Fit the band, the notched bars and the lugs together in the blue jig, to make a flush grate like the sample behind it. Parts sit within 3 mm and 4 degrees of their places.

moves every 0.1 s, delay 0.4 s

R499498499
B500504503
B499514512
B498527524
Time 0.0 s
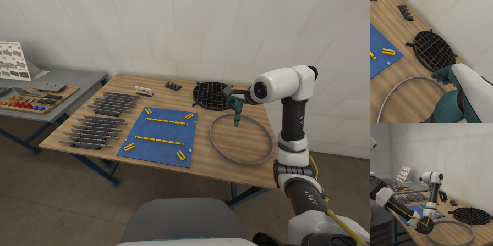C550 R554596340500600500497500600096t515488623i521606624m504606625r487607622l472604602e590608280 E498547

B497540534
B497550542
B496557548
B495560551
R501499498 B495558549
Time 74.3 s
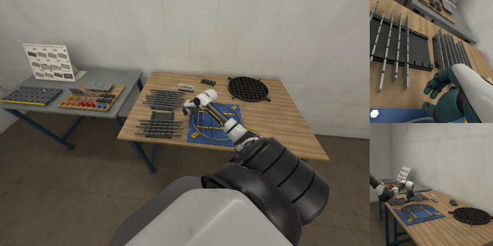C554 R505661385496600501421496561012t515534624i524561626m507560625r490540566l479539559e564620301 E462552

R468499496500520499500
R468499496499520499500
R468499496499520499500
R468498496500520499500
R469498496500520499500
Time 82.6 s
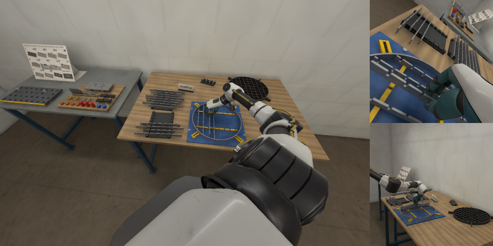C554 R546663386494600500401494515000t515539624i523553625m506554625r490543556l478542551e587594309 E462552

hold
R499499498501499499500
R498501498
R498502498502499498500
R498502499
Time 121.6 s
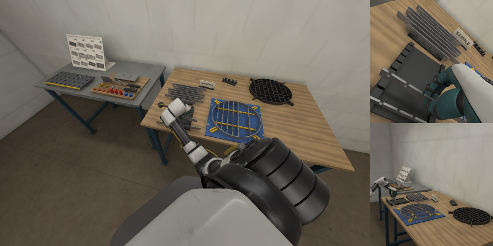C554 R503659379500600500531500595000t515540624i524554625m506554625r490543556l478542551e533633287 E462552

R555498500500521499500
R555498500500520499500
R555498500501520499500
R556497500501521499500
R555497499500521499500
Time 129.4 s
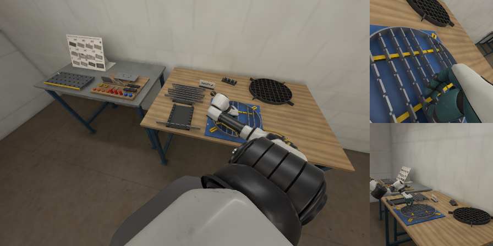C554 R565661377502600501589498545012t515533624i524560626m506560626r490541566l478539559e581614294 E462552

R442499496500480501500
R443499496500479501500
R443499495500479500500
R443499495500480500500
R441499495499480501500
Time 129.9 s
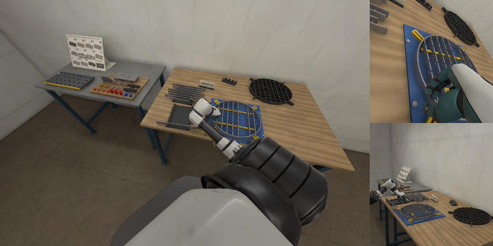C554 R539661375501600501570498571012t515533624i524560626m506560626r490541566l478539559e559629288 E462552

R443499496499480501500
R446500496500481501500
R452502496500483501500
R465505497500487501500
R478506498500492500500
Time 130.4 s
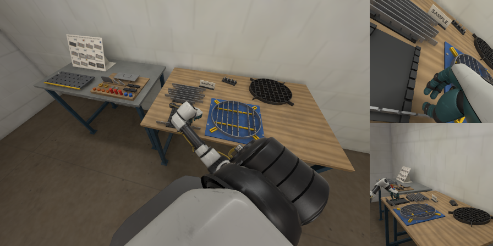C554 R511661373501600500541500591012t515533624i524560626m506560626r490541566l478539559e535634282 E462552

R490504498
R496501498
R499499499501500501500
hold
R500498499
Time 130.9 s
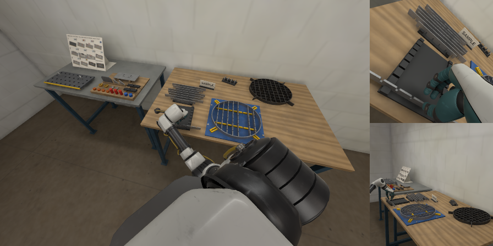C554 R493663372501600500520500598012t515533624i524560626m506560626r490541566l478539559e524634280 E462552

R500500499
R501504500500499500500
R501510500
R501514500
R500515499
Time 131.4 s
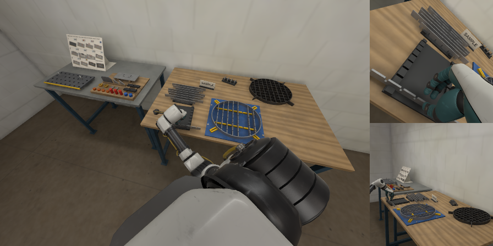C554 R492664372500600501520500598012t515533624i524560626m506560626r490541566l478539559e525634279 E462552

R499511499
R499507498
hold
R500500499
hold
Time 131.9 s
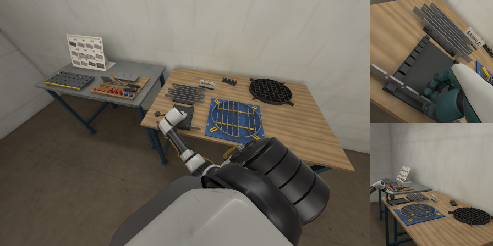C554 R492670373500600500519500598012t515533624i524560626m506560626r490541566l478539559e526635278 E462552

Rt500504500i500495500m500494500
hold
Rt500504500i500494499m500494499
Rt500504500i500494499m500495499
Rt500502500
Rt501504498i499498499m500498498
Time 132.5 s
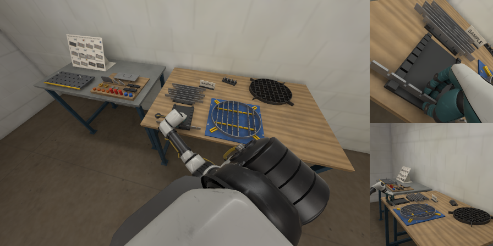C554 R492671373500600500519500598007t515535624i524557626m506557626r490541566l478539559e526635278 E462552

Rt501510496i498497498m500496497r500500497l501501498
Rt502514495i498495498m499494497
Ri498494498r500500497l501501497
Rr500500497
Ri498493497m500493497l500500498
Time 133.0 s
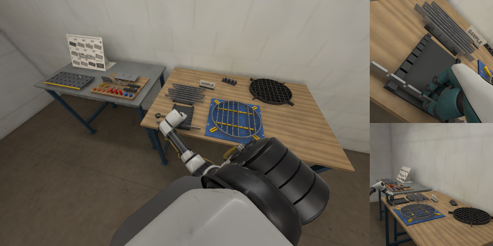C554 R492671373500600500519500598001t515537624i524553625m506553625r490540565l478539559e526635278 E462552

Rr500500497l500500498
Rl500500498
R499497499t501512496i499494498r500501497l500501498
R499493499
R499486499r500501498l500501498
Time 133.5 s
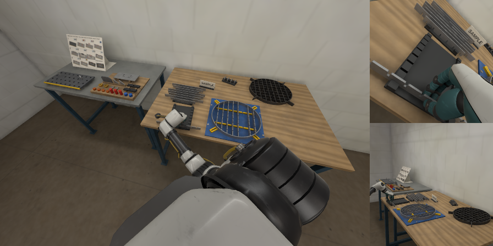C554 R492672373500600500519500598000t515539624i523553625m506553625r490540560l479540555e526635278 E462552

R500478499
R501472499500501500500
R508471499500503500500r500501499l500501499
R516474501500507500500
R528483502500512499500
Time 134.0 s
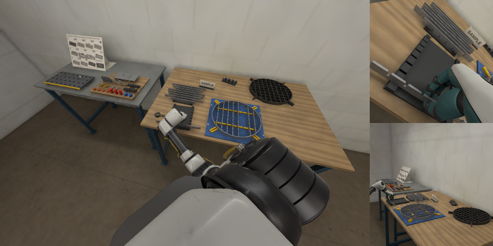C554 R492666373500600500519500598000t515539624i524553625m506553625r490541557l478541552e525635278 E462552

R537491504500516499500
R544496504500518499500
R547497504500519499500
R548497504501520499500
R549497504501521499500
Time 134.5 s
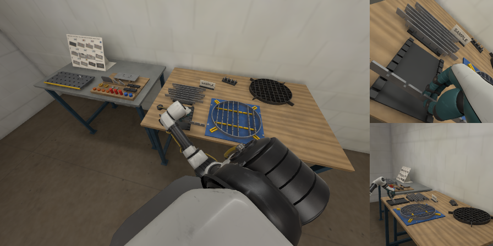C554 R505658374500600500536500593000t515539624i524553625m506553625r490542556l478542551e531634283 E462552

R549497505501521499500
R548498505500520499500
R548498505500520499500
R548498505500520499500
R549497505501521499500
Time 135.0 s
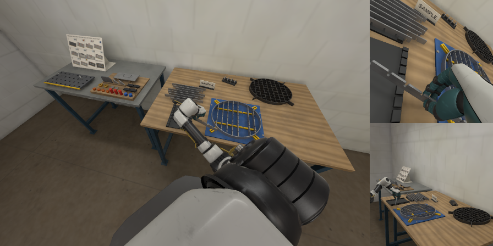C554 R526658376501600501563498577000t515539624i524553625m506553625r490542556l478542551e548631288 E462552

R549497505501520499500
R548497504500520499500
R547497504500520499500
R548497505500521499500
R548498505501520499500
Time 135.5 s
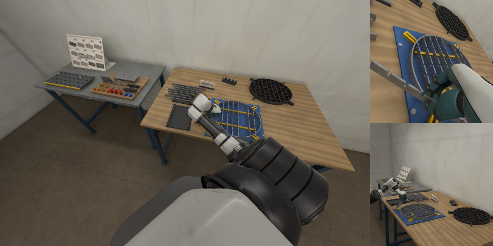C554 R551658379502600501586497551000t515539624i524553625m506553625r490542556l478542551e566623295 E462552

R548497505501520499500
R548497505500520499500
R548497505500520499500
R547497505500520499500
R547497504501520499500
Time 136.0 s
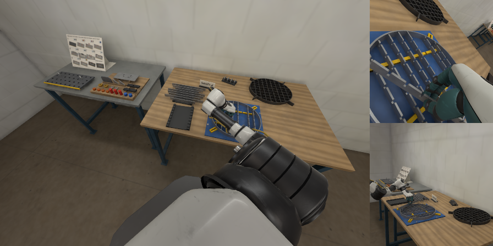C554 R575658382504600501598496518000t515539624i524553625m506553625r490542556l478542551e578612301 E462552

R544497504501519499500
R537497503500516499500
R527498502500511499500
R514502500500506499500
R505506499
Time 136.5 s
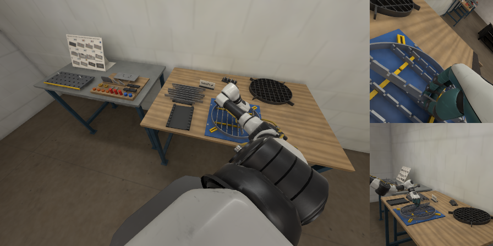C554 R601658385505600500598495481000t515539624i524553625m506553625r490542556l478542551e580604307 E462552

R500509498
R499508498
R499504498
R499500499
hold
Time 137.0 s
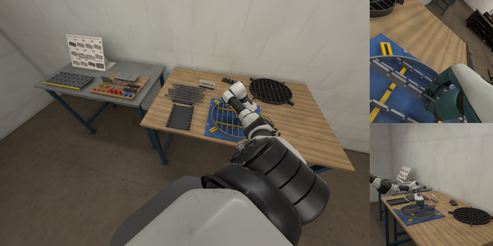C554 R607662386505600499596495473000t515539624i524553625m506553625r490542556l478542551e575604311 E462552

hold
hold
hold
hold
R499499497500499499500
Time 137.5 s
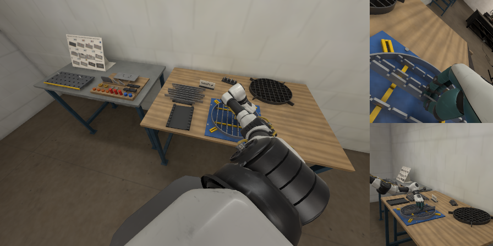C554 R607663386505600499596495473000t515539624i524553625m506553625r490542556l478542551e574605311 E462552

R499500497500498499500
R499500497
R500499498500499500500
R500501498
R499502498
R499504498
R499505498
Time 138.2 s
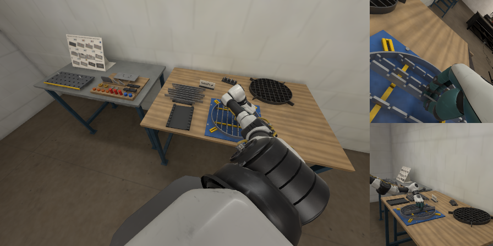C554 R607664385506600499597494475000t515539624i524553625m506553625r490542556l478542551e574606311 E462552

R499506498
R499506499
R499505499
R499504498
R499503498
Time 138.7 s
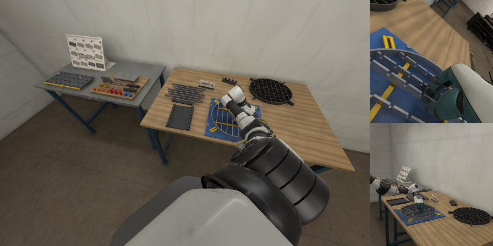C554 R607667385506600499597494475000t515539624i524553625m506553625r490542556l478542551e572607311 E462552

R499502498
hold
hold
hold
R499498498t500506498i499497499m500497498
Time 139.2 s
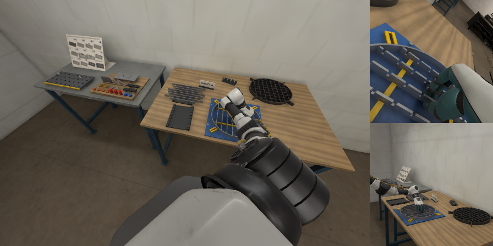C554 R607671385506600499597494475000t515539624i524553625m506553625r490542556l478542551e569608312 E462552

Rt499500500i500499500m500499500
Rt500498500i500502500m500502500
Rt500496500i500505500m500504500
Rt500496500i500505500m500504500
Ri500505500m500505500r500500501l500500501
Rt500499500r500500503l501498503
Rr500499503l500499503
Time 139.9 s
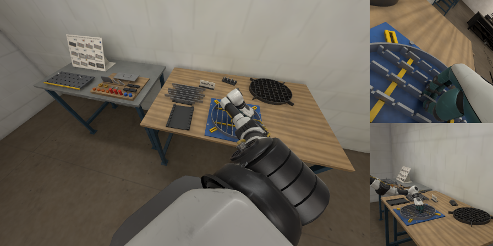C554 R607671385506600499597494475006t515535624i524557625m507556625r490542556l478542551e569608312 E462552

hold
Rm500501500r500500502l500500502
Rr500500502
Rm500502500
Rr500500502l500500501
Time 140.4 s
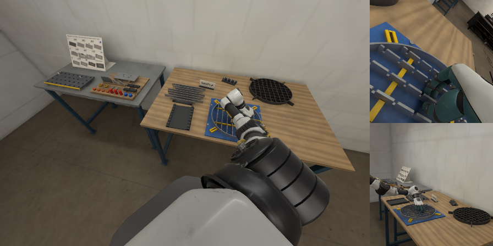C554 R607671385506600499597494475011t515534624i524560625m507559625r490542560l478541555e569608312 E462552

R500497498r500499502
R500492498m499502501l501499501
R500486498
R499480499500499500500
R497476500500498500500m500499500r500500501l500500501
R493478503500495500500m501499500r500500502l500500502
R487483507500491500500
R480490512499486501500r500500502
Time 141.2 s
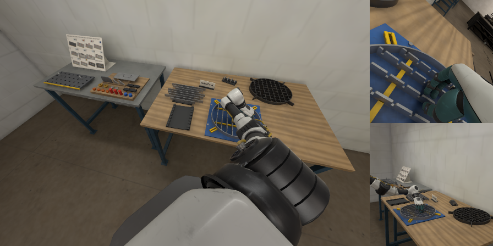C554 R607668385506600499597494475012t514533624i524560625m506561626r490540563l479540557e572607311 E462552

R475495515499482501500l500499501
R472498517500480501500
R471498518500479500500
R472498518500479501500
R472498518500479501500
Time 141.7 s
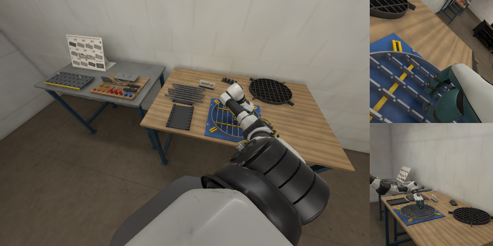C554 R600661390506600499600494494012t514533624i524560625m507561626r490540566l478539559e574606310 E462552

R472498518500479501500
R472498518500479501500
R472498518500479501500
R471498518500479501500
R472498518500479501500
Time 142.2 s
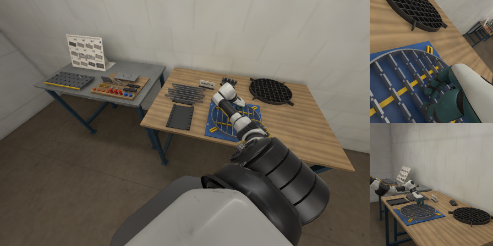C554 R587661399505600500596496526012t514533624i524560625m507561626r490540566l478539559e569610310 E462552

R472498518500479501500
R472498518500480501500
R472498518500480501500
R472498518500479501500
R472498518500479501500
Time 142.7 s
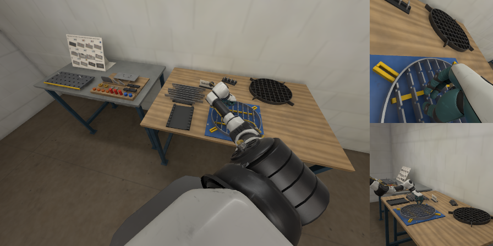C554 R572661409503600500579498562012t514533624i524560625m507561626r490540566l478539559e562612312 E462552

R472498518500479501500
R473498518500480501500
R474498516501481501500
R476498514501483501500
R483497510500487501500
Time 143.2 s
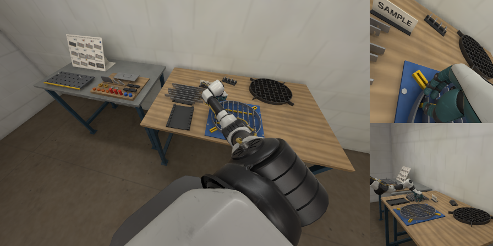C554 R560661418501600500555499583012t514533624i524560625m507561626r490540566l478539559e554611316 E462552

R489497506500491501500
R495497502
hold
hold
hold
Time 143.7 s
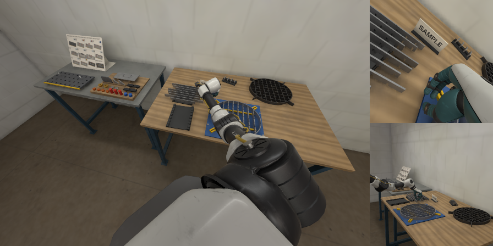C554 R549661426500600500529500596012t514533624i524560625m507561626r490540566l478539559e547607321 E462552

hold
hold
R501498498
hold
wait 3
B504500500
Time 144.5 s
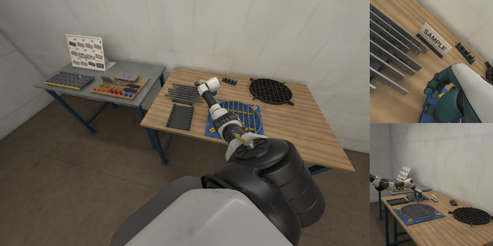C554 R548661426499600500527500596012t514533624i524560625m507561626r490540566l478539559e547607321 E462552

B510500500
B517499500
B524498500
B530498500
B536498500
B540498500
